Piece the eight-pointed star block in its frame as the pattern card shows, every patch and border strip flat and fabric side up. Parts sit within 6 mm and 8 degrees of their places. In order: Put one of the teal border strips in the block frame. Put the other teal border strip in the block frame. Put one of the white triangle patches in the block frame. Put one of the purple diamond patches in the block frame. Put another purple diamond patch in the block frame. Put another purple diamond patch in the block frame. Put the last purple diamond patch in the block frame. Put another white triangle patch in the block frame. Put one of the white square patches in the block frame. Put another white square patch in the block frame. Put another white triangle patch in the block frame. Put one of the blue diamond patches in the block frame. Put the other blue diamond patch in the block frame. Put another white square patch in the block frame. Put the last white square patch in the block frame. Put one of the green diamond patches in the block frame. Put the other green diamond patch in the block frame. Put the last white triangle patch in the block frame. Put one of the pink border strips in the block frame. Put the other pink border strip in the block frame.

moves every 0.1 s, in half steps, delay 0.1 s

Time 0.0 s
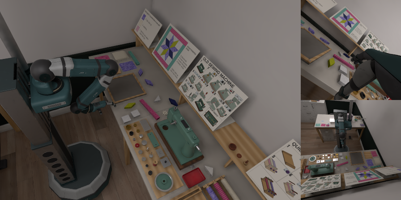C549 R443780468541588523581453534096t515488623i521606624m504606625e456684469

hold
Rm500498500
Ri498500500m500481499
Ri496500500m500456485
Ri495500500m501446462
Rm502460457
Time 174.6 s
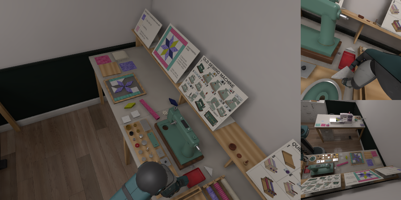C549 R557783348492595531597500525017t515525624i515570625m507544568e511651305

R455498586500480500500
R458496588500480500500
R460496588500480500500
R457498587500482500500
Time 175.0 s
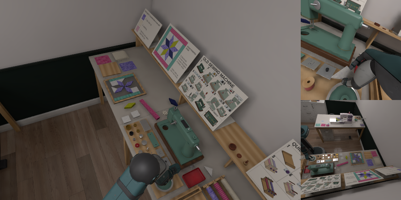C549 R548782365488595530592500539017t515525624i515570625m507544568e506653312

R457500585500482500500
R457502585500482500500
R457502585500484500500
R456502583503484501500
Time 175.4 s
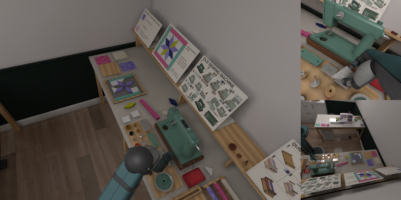C549 R540783382484595527586500551017t515525624i515570625m507544568e501656320

R455500586502484499500
R455500586500484500500
R457500585500486500500
R458500582500486500500
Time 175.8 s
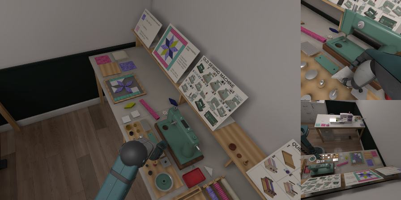C549 R531783400481595525580500560017t515525624i515570625m507544568e496660327

R458500582502486499500
R454502584502486499500
R455504581500488500500
R457502580500488500500
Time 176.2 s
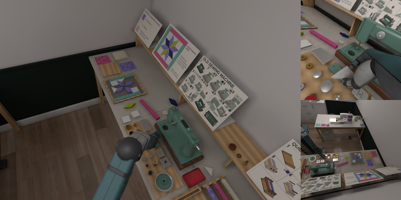C549 R522783417478595523573500568017t515525624i515570625m507544568e492667333

R459502579502490499500t499504499
R457500580502490499500
R455502581500490500500
R453502582500490500500
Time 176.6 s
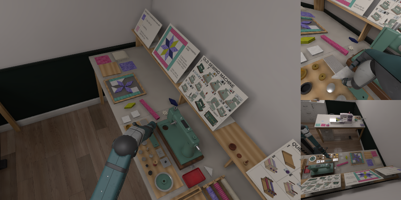C549 R514784434476595521568500574017t514525624i515570625m507544568e487676340

R456504578502490499500
R462504572502492499500
R470504555502494499500
R479502538502496499500
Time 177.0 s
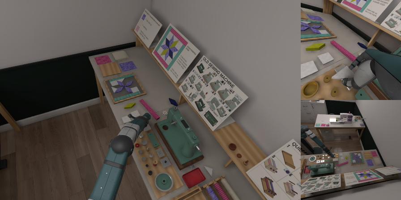C549 R505785450475595520562500578017t514525624i515570625m507544568e483687345

R489500520
hold
hold
hold
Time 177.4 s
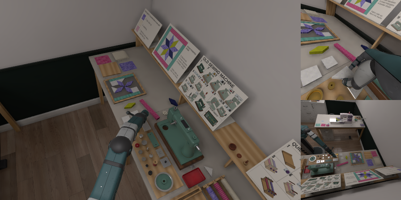C549 R503785453475595520561500579017t514525624i515570625m507544568e483689346

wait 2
B505500500
B514500500
B526500500
B536500500
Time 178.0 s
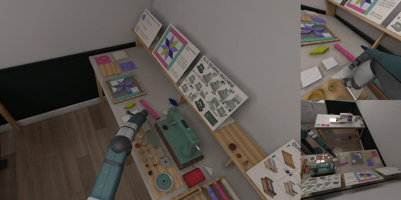C549 R502785456475595520561500579017t514525624i515570625m507544568e480689351

B545500499
B553500499
B560500499
B566500499
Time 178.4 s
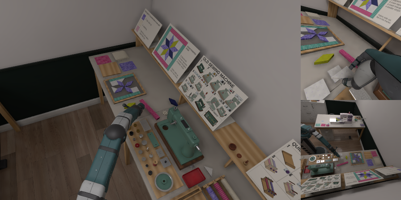C549 R493785474475595520561500579017t514525624i515570625m507544568e471689370

Rt502504499 B569500498
B571500498
B571500499
B569500499
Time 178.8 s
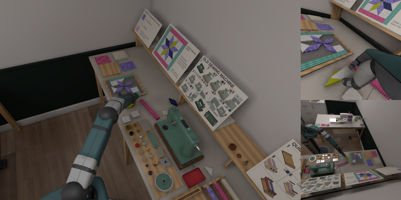C549 R482785500475595520562500579016t515525624i515570625m507544568e459689396

Rt500503500 B565500499
B559500499
B553500499
B545500499
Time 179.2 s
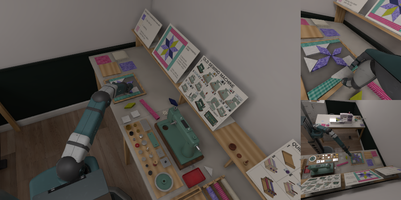C549 R471785524475595520562500579017t515524624i515570625m507544568e448689419

B536500499
B525500500
B514500500
hold
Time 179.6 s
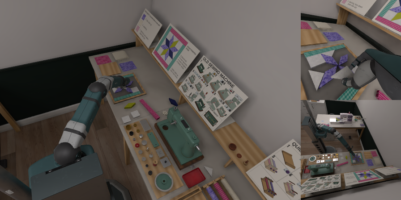C549 R465785536475595520562500578017t515524624i515570625m507544568e443689429

Rt499504499
hold
R498500501500500500500
hold
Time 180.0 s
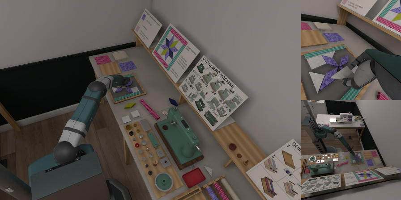C549 R465785536475595520562500578017t515525624i515570625m507544568e443689429

hold
hold
R500508500
R501518502499498498500
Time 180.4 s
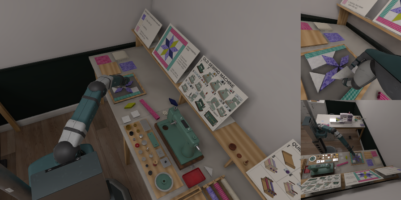C549 R465785536475595520562500578017t514525624i515570625m507544568e443689429

R501530502
R501540502497496499500
R502544504497496497500
R501546502
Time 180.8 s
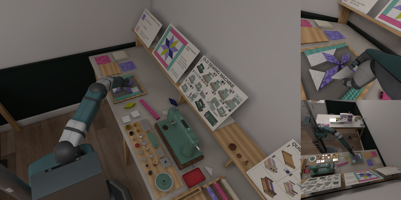C549 R465792537476595518560500580017t514525624i515570625m507544568e444696430

R501542502499498498500
R500538500
R500528500
R500520500
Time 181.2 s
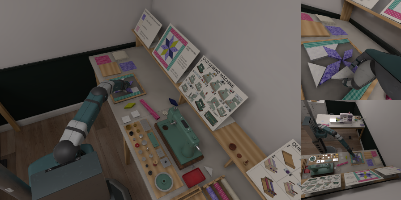C549 R465800537476596517559500581017t514525624i515570625m507544568e444703431

hold
hold
hold
hold
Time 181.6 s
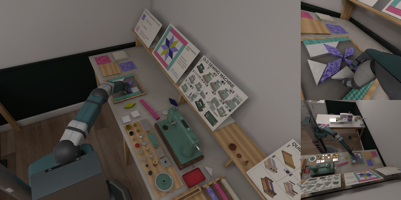C549 R465802537476596517559500581017t514525624i515570625m507544568e444705431

R500502500
R501504502
R501508502
R503510501
R502512499499498498500
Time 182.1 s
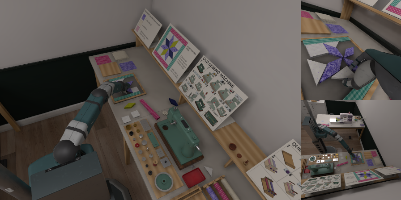C549 R465803537476596517559500581017t514525624i515570625m507544568e444706431

R502512499
R500508500
R500504500
R500502500499498498500
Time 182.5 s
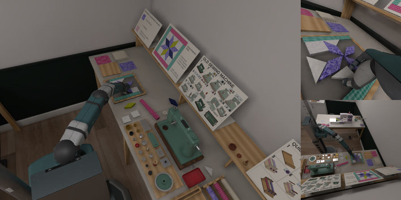C549 R466805537477596517559500581017t514525624i515570625m507544568e444708431

R500502500498496496500
R500500500498494495500
R500500500495490493500
R500500500495490493500
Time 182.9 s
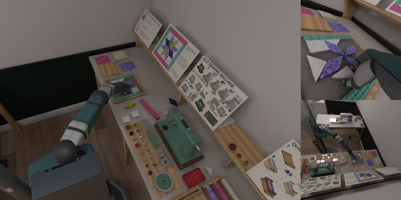C549 R466805537479597515556500583017t514525624i515570625m507544568e444709431

R500500500495490493500t501504499
R500500500496488491500
R498500501496488491500
R500498500496488491500
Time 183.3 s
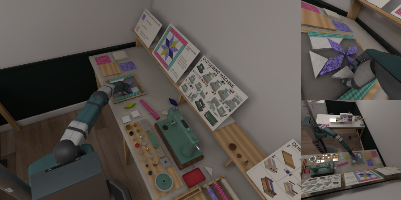C549 R466806537484598509548500587016t515525624i515570625m507544568e444710431

R500498500497488493500
R500498500497488493500
R500500500497488493500
R500500500497488493500
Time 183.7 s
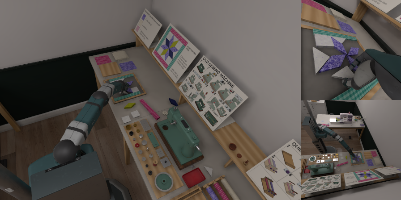C549 R466805537489599506541499591016t515525624i515570625m507544568e444711431

R500500500497488493500
R497500499497488493500
R497500499497488493500
R498498501497488493500
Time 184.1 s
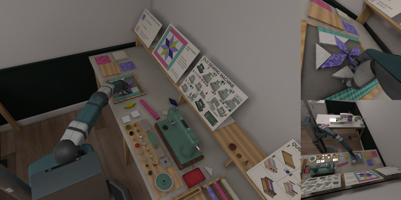C549 R466805537494600502533500594016t515525624i515570625m507544568e443712431

R500498500497490493500
R500500500498492495500
R500500500498494496500
hold
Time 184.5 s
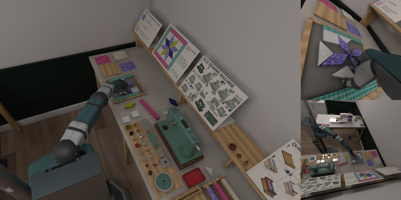C549 R466805537499600500527500596016t515525624i515570625m507544568e443713431

hold
R499500498501498497500
R499500498500494496500
R500500500499492494500
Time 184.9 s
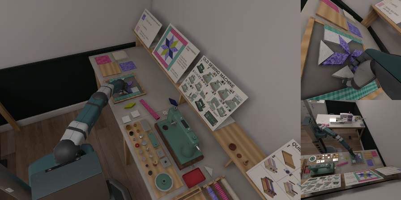C549 R466805536500600500525500597016t515525624i515570625m507544568e443712431

R498502501499490492500
R498502501499488492500
R498500501499488492500
R498500501499488492500
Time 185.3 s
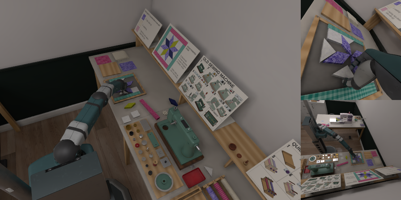C549 R466805537506600500517500598016t515525624i515570625m507544568e443713432

R498500501498486490500
R498500501498486490500
R498500501499488492500
R498502501500488491500
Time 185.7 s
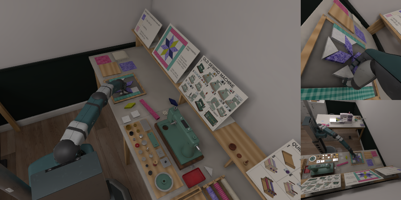C549 R466805537512599499508500600016t515525624i515570625m507544568e442713432

R499502503500488491500
R498500501500488491500
R498500501500488491500
R500502500500488489500
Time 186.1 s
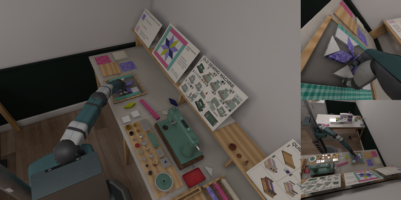C549 R466805537519598501499500600016t515525624i515569625m507544568e442712432

R500502500500488489500
R500502500500488491500
R498502501500490491500
R497500499499492494500
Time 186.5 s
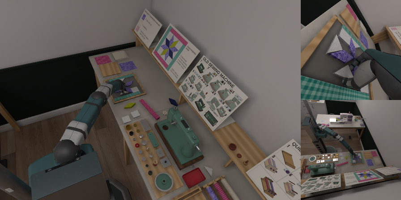C549 R466805537526597503490500600016t515525624i515569625m507544568e441712432

R497500499500494496500
R500500500
hold
hold
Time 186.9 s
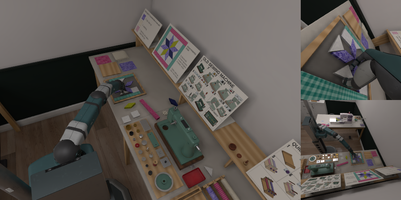C549 R466805537528596504487500599016t515525624i515569625m507544568e441711432

R500496500
R500492500
R500486500
R500484500
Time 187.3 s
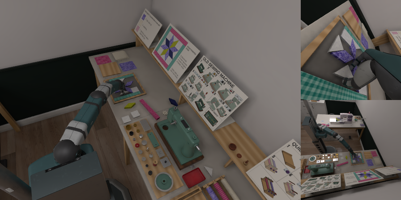C549 R466805537528596504487500599016t515525624i515569625m507544568e441710432

R504484500t499503500i501496499
R508488499
R514492498499500498500
R517496499
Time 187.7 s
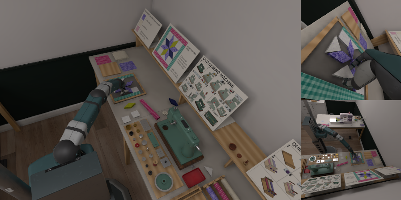C549 R467802537528596504487500599016t514525624i516569625m507544568e442707432

R517500499
R517502499500502500500
R518502496502502499500
R518500496
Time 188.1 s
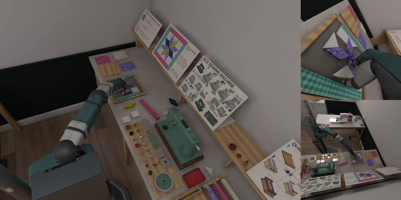C549 R471802537529596503488500599016t514525624i516569625m507544568e443708431

R516502497500502500500
R514506498
R513506499
R508502499t501504499i500497500
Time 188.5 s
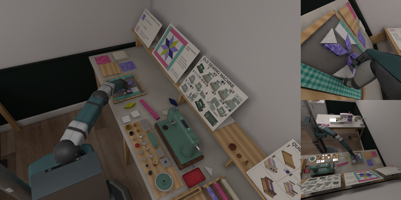C549 R474802536530595503489500599016t514525624i516569625m507544568e444710431

R504500498500500500500
R502500499
hold
hold
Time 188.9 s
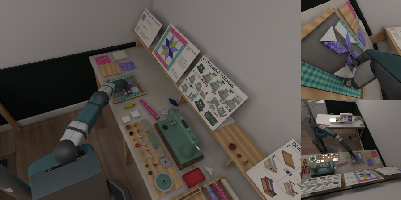C549 R475803536530595503489500599016t515525624i515569625m507544568e445710431

hold
R498500501
R496500500
R494500501
R495498502
hold
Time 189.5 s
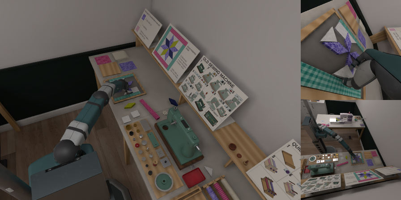C549 R474803536530595503489500599016t515525624i515569625m507544568e444710431

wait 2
Rt500501500i500498500
Rt500501500i500499500
Rt500498500i500502500
Rt500496500i500504500
Rt500497500
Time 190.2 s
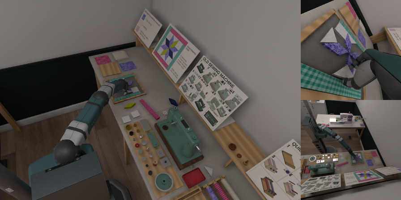C549 R474803536529596503489500599018t515524624i515571626m507544568e444710431

Rt500498500i500502500m500500502
Rt500499500m500500504
Rt501499500m500500504
Rm500500503
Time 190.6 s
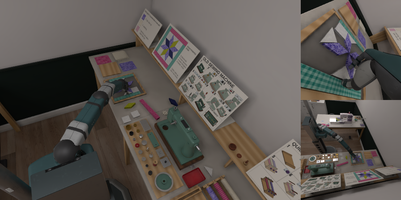C549 R474803536529596503489500599022t514522624i515573626m507543571e444710431

hold
Rt500499500m500500501
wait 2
R498496501
R498492501501502502500t500505500i500493500m500500501
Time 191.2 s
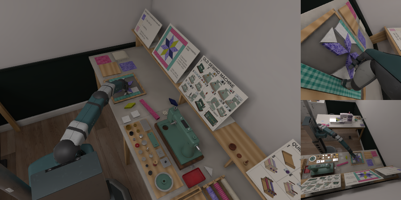C549 R474802537529596503489500599023t515521624i515574626m507543574e444710431

R496492500501510508500t500501500i500497500
R492496501501516513500t500504500i500495499m500500499
R490498502502518514500t500509500i500494499m499500500
R491498504503518516500t500506500i500495500
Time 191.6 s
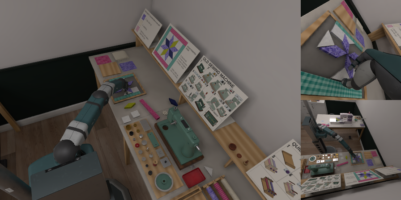C549 R472801537522598502498499600014t515526624i515567625m506543573e444709431

R493498503501520517500m500500501
R492500501501520517500
R492500501503520516500t500503499i500497499m500500499
R492498501503520516500t500503500i500497500m500501500
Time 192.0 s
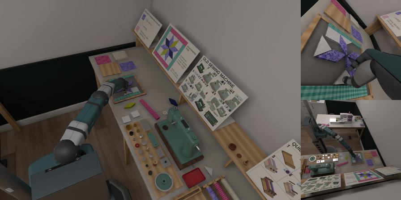C549 R470801537510599501513498599008t515530624i515564625m506543574e444710431

R492498501501520517500t500501500i500497500
R490500502500518515500t500501500i500497500m500500498
R490504502502518514500i500499500m500500501
R492504501502518514500t500503499i500497499m500500499
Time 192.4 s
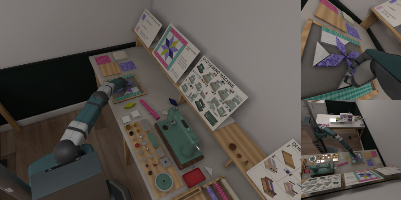C549 R468801538499600501527499596005t516532624i516560625m506544573e443711431

R496512500502514510500t500500501i500501500m500500501
R498518501
R498518501501502502500
R500514500
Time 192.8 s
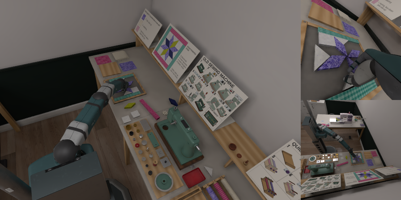C549 R467804538494600502533500594005t515532625i516561625m506544574e443714431

R502506499500500500500
hold
R504500498
R504500498
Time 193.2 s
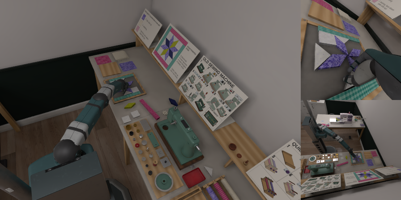C549 R467805538494600502533500594005t515532625i516561625m506544574e444715431

R505500498
R505498496
R507498497499500498500
hold
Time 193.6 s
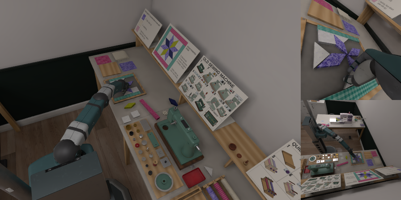C549 R468805537495600502533500594005t515532625i516561625m506544574e444714431

R504502498
R502500499
hold
hold
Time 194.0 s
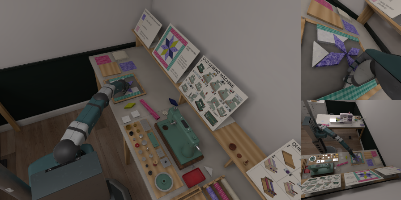C549 R469805537495600502533500594005t516532625i516561625m506544574e444714431

hold
R498482501500500500500
R498460501
R503434492501498497500
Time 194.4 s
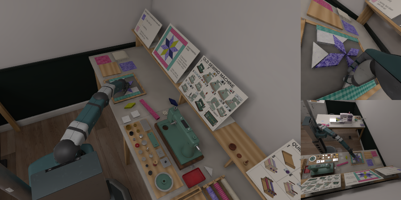C549 R469801537495600502533500594005t516532625i516561625m506544574e444710431

R512424477499494494500
R528428455500492489500
R543442435498490486500t500494499i500506500
R548450424497488484500t500483499i500518500
